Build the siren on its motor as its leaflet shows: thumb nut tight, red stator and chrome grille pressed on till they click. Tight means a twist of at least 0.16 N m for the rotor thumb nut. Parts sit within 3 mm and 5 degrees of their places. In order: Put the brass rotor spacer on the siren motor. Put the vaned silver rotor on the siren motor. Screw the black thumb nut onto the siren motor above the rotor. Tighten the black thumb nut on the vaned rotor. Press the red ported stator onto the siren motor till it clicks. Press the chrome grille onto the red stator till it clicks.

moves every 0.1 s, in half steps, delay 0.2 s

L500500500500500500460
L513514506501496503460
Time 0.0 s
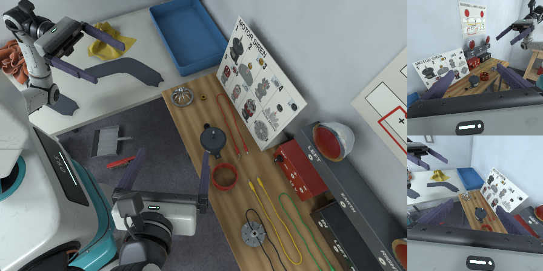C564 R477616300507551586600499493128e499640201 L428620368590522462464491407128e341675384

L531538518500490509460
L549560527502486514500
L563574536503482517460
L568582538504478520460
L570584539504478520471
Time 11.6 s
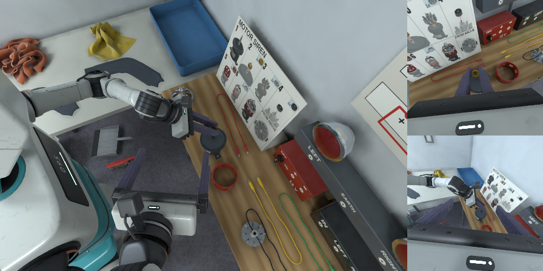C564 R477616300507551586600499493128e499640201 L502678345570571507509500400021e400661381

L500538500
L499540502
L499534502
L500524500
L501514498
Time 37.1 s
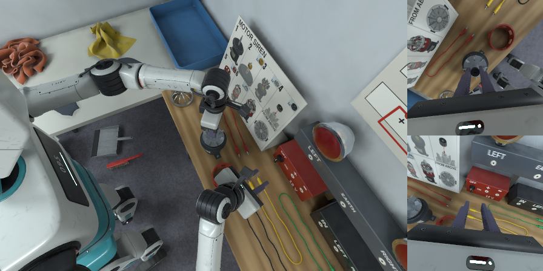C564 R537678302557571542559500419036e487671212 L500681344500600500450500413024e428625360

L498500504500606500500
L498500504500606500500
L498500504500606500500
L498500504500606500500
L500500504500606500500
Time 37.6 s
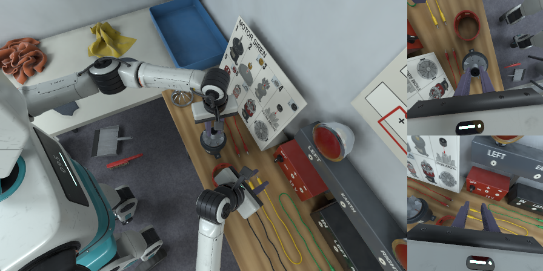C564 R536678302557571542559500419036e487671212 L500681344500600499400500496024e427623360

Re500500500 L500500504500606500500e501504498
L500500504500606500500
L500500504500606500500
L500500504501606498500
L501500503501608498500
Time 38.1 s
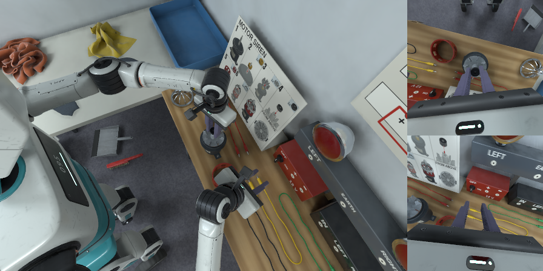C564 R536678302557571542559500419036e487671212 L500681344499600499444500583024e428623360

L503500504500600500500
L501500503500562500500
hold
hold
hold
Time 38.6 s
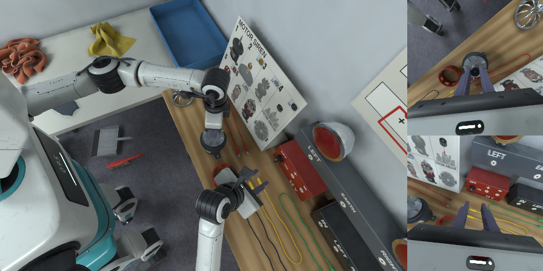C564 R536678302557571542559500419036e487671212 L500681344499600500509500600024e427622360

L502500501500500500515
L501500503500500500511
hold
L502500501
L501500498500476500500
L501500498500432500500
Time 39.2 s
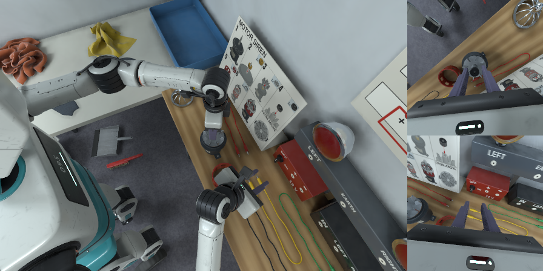C564 R536678303557571542559500419036e487671212 L500681345499600500509500600035e427622360

L500500500500404500500
L500500500500396500500
L500500500500394500500
L500500500500394500500
L500500500502394501500
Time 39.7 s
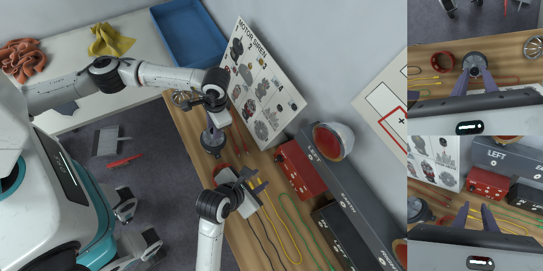C564 R536678303557571542559500419036e487671212 L500681345499600500440500580035e427623360

L500500500502394501500e501508498
L500500500500394500500
L500500500500394500500
L500500500500394500500
L499500497500394500500
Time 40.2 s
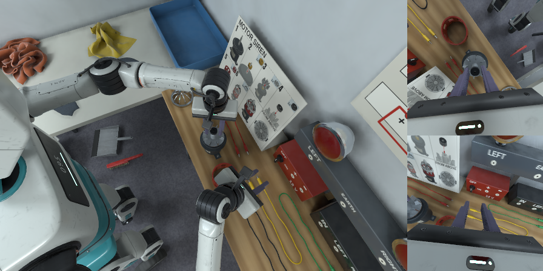C564 R536678302557571542559500419036e488671212 L500681345499600500400499491035e428624360

L500500500500394500500
L500500500500394500500
L500500500502394501500
Re498500499 L500500500502394501500e502510496
L500500500500394500500
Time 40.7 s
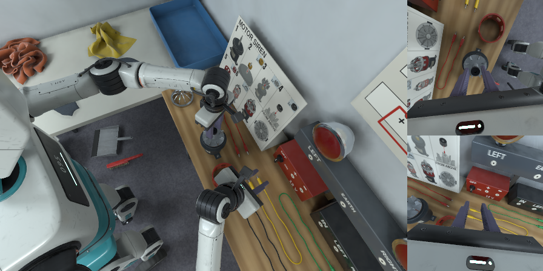C564 R536678303557571542559500419036e488671212 L500681345499600500454499411035e428624360

L500500500500394500500
L499500502502394501500
L500500500502394501500
L500500500500394500500
L500500500500394500500
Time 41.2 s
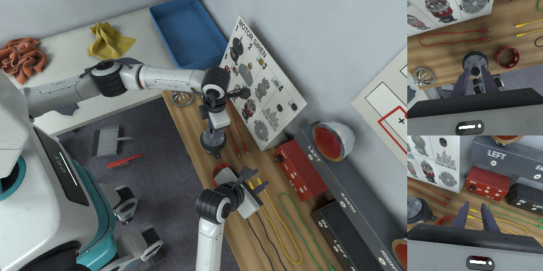C564 R536678302557571542559500419036e487671212 L500681345499600500551500414035e428626359

L500500500500394500500
L500500500502394501500
L500500500502394501500e504510493
L500500500500396500500
L500500500500396500500
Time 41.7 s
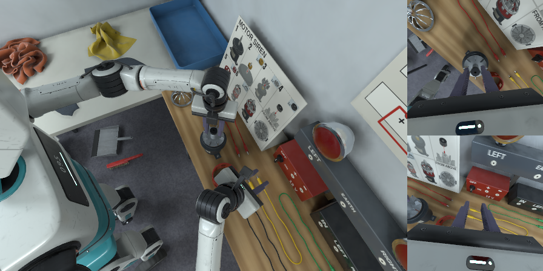C564 R536678303557571542559500419036e487671212 L500681345499600500600501498035e428628359

L500500500502394501500
L498500499502418501500
L500500500500460500500
hold
hold
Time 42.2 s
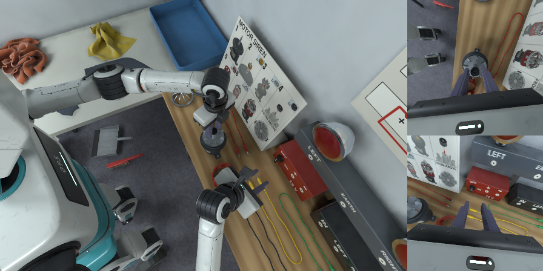C564 R536678302557571542559500419036e487671212 L500681345500600500567500575035e428629359

hold
L500500500500502500464
hold
hold
hold
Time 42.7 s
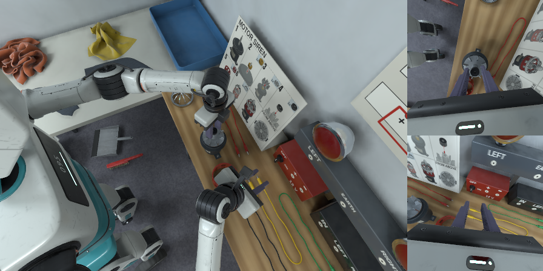C564 R536678303557571542559500419036e487671212 L500681345500600500566501575035e428629358

hold
hold
L502500501500524500500
L502500501500566500500
L500500500500596500500
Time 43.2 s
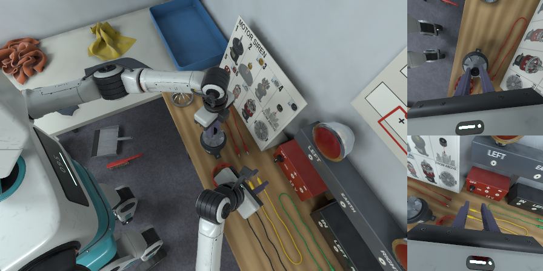C564 R536678302557571542559500419036e487671212 L500681345499600499571501570024e428629358

L500500500500604500500
L500500500500606500500
L500500500498606499500
L500500500498606499500
L500500500498606499500
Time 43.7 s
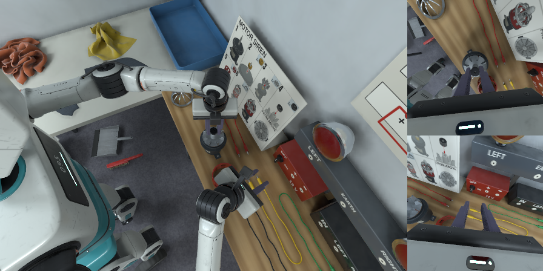C564 R536678302557571542559500419036e487671212 L500681345499600500598501482024e428627359

L498500499500606500500
L497500501500606500500
L497500501498606499500
L497500501498606499500e501504503
L497500501500606500500
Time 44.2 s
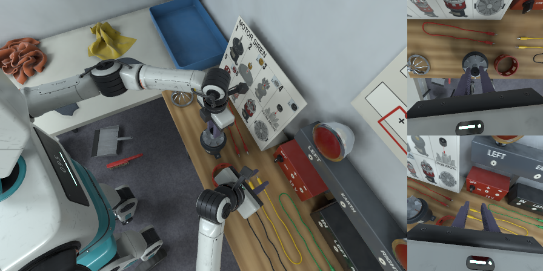C564 R537678302557571542559500419036e487671212 L500681344500600500537500407024e428625360

L497500501500606500500
L496500503499606502500
L496500503499606502500
L498500504500606500500
L498500504500606500500
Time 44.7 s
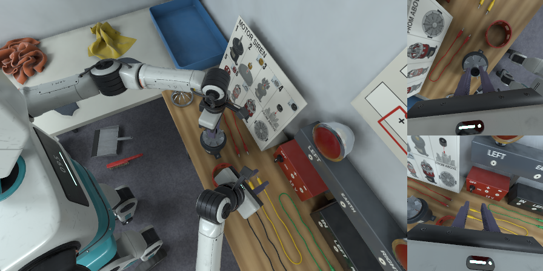C564 R537678302557571542559500419036e487671212 L500681344500600500441500419024e428625360

L498500504500606500500
L498500504500606500500
L498500504500606500500
L498500504500606500500
L500500504500606500500
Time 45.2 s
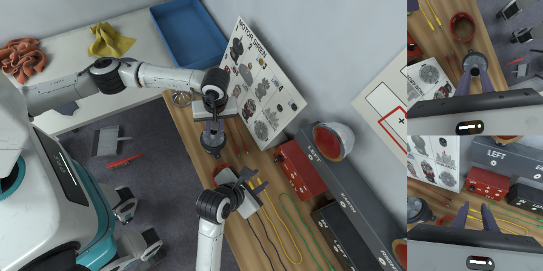C564 R536678302557571542559500419036e487671212 L500681344500600499400500508024e427623361

L500500504500606500500
L500500504501606498500
L500500504501606498500
L501500503500606500500
L501500503500606500500e501504498
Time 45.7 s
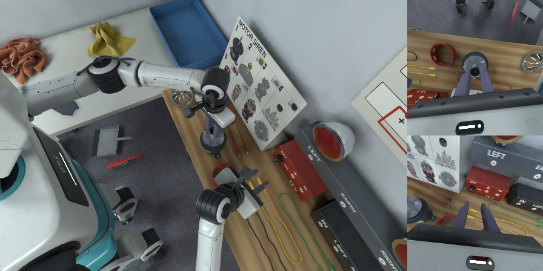C564 R536678302557571542559500419036e487671212 L500681344500600499454500589024e427622361

L501500503500582500500
L501500503500540500500
hold
hold
L501500503500498500515
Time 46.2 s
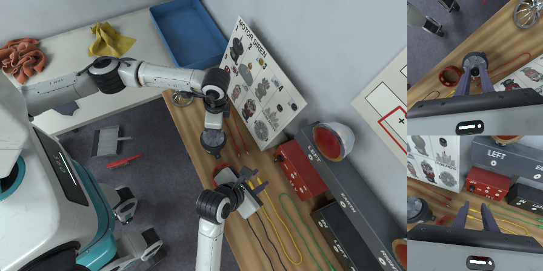C564 R536678302557571542559500419036e487671212 L500681344499600500510500599024e427623360

L501500503500498500511
hold
hold
hold
hold
L501500498500492500500
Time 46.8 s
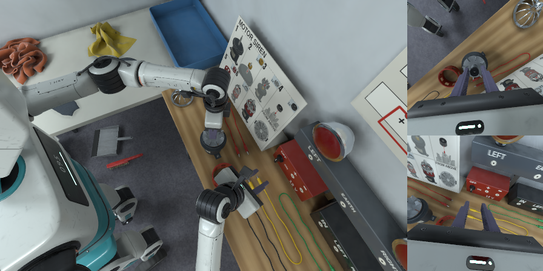C564 R536678303557571542559500419036e487671212 L500681345499600500510500600035e427623360

L501500498500456500500
L500500500500416500500
L500500500500398500500
L500500500500394500500
L500500500500394500500
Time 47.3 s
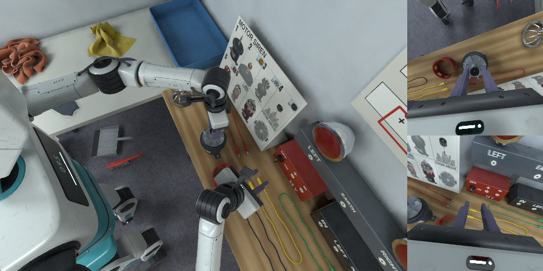C564 R536678303557571542559500419036e487671212 L500681345499600500458500591035e427623360

L500500500502394501500
L500500500502394501500
L501498498500394500500
L498500499500394500500
Re501500498 L497500501500394500500e499510502
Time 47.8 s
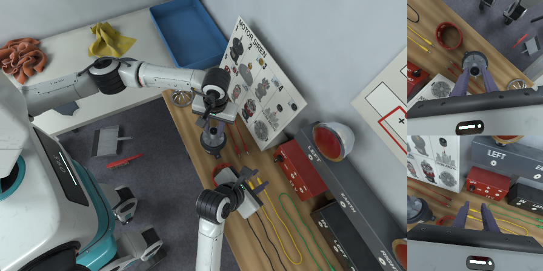C564 R536678302557571542559500419036e487671212 L500681345499600500401499512035e428623360

L500500500500394500500
L500500500500394500500
L500500500502394501500
L500500500502394501500
L501500498500394500500
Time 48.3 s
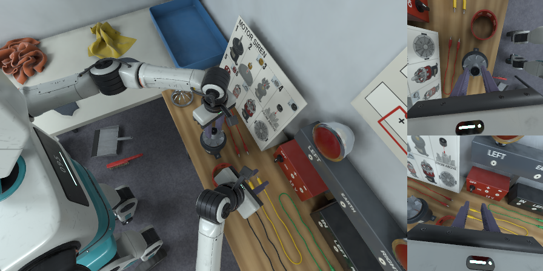C564 R536678303557571542559500419036e487671212 L500681345499600500437499422035e428625360

L500500500500394500500
L499500502500394500500
L500500500502394501500
L500500500502394501500
L500500500502394501500e503508495
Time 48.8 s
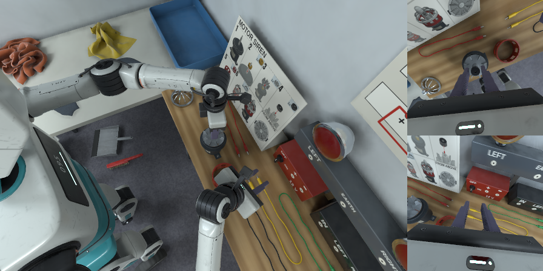C564 R536678303557571542559500419036e488671212 L500681345499600499532500405035e428625360

L500500500500394500500
L500500500500396500500
L501500503502396501500
L500500500502394501500
L501500498500394500500
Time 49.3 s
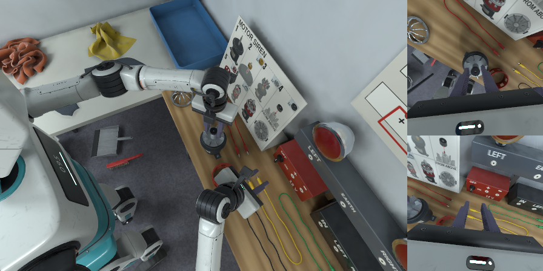C564 R536678303557571542559500419036e487671212 L500681345499600500597501476035e428627359

L500500500500394500500
L499500502502394501500e501514494
L498500499502402501500
L499500497500438500500
hold
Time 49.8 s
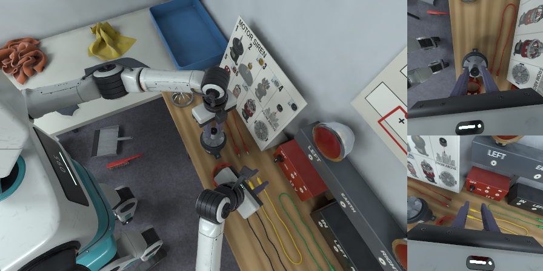C564 R536678302557571542559500419036e487671212 L500681345500600500573500568035e428629358

hold
hold
L500500500500500500464
hold
hold
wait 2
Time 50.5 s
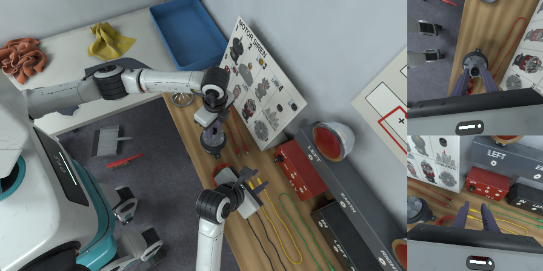C564 R536678303557571542559500419036e487671212 L500681345500600500566500575034e428630359

hold
L502500501500524500500
L502500501500568500500
L502500501500596500500
L500500500500604500500
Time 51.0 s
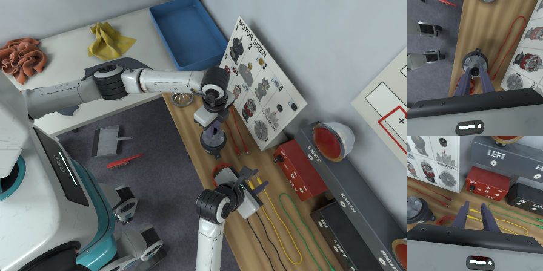C564 R536678302557571542559500419036e487671212 L500681345500600500576501565024e428629358

L500500500500606500500
L500500500500606500500
L500500500498606499500
L498500499498606499500
L498500499500606500500
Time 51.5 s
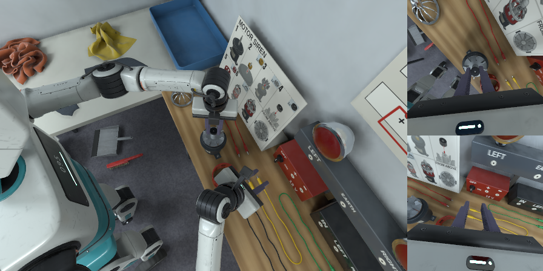C564 R536678303557571542559500419036e487671212 L500681345499600500596500471024e428627359

L497500501500606500500
L497500501500606500500
L497500501499606502500
L497500501499606502500
L497500501500606500500
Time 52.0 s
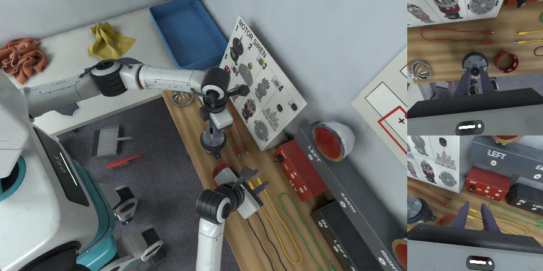C564 R537678302557571542559500419036e487671212 L500681344500600500526500404024e428625360

L496500503500606500500
L496500503499606502500
L496500503499604502500
L498500504500604500500
Re500500500 L498500504500606500500e500504500
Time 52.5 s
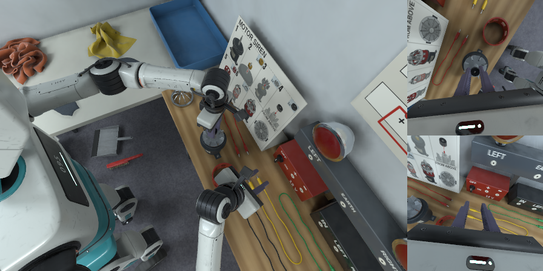C564 R536678302557571542559500419036e487671212 L500681344500600500432500426024e428624360

L498500504500606500500
L498500504500606500500
L500500504500606500500
L500502504500606500500
L500502504500606500500
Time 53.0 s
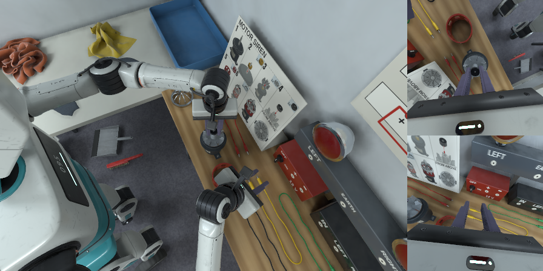C564 R536678302557571542559500419036e487671212 L500681344500600499402500518024e427624360

L500502504500604500500
L500502504501604498500
L501502503501606498500
L501502503500606500500
L501502503500582500500
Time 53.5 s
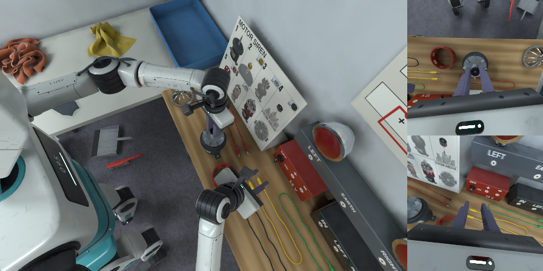C564 R536678302557571542559500419036e487671212 L500681344500600500462500593024e427622361

L501502503500540500500
hold
hold
L501500503500498500515
L501500503500498500511
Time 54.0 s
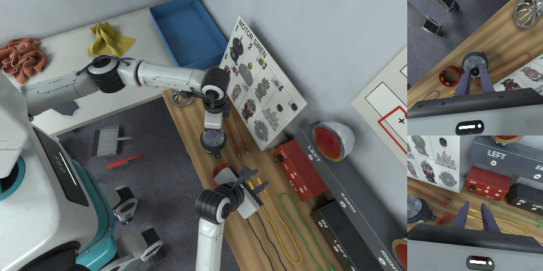C564 R536678302557571542559500419036e487671212 L500681344499600500510500600024e427622361

hold
hold
L501500498
hold
L501500498500492500500
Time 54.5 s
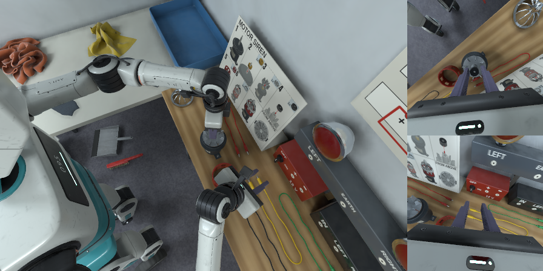C564 R536678303557571542559500419036e488671212 L500681345499600500509500600035e427622360

L500500500500456500500
L500500500500418500500
L500502500500400500500
L500502500500398500500e502510501
L500500500500398500500
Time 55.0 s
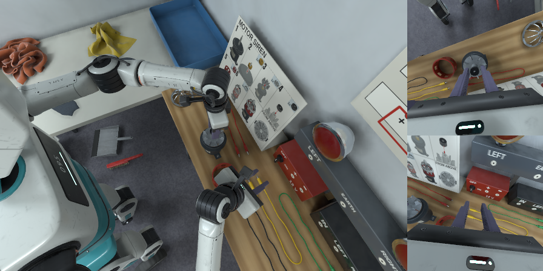C564 R536678303557571542559500419036e487671212 L500681345499600500458500591035e427622360

L500500500500398500500
L500500500500396500500
L500500500502396501500
L500500500502398501500
L500500500500398500500
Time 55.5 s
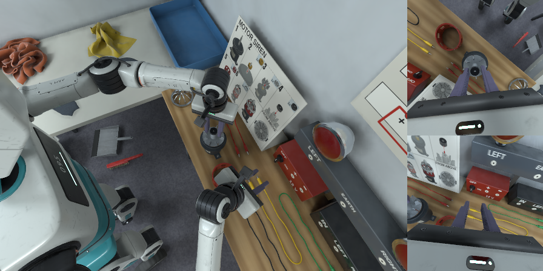C564 R536678303557571542559500419036e488671212 L500681345499600500401499516035e428624360

L499500502500396500500
L500500500500396500500
L501502498500398500500
L498502499500398500500e500512500
L500500500500398500500
